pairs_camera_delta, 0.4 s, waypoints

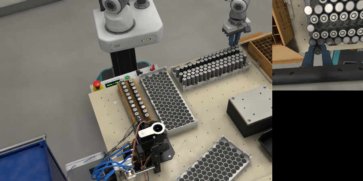R 451 -222 1536, 10 64 76, -94 32 -15, 17. Camera 1144, -9 -65 -76

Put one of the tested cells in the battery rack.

position x=+0 y=-1 z=-1 grip=+15
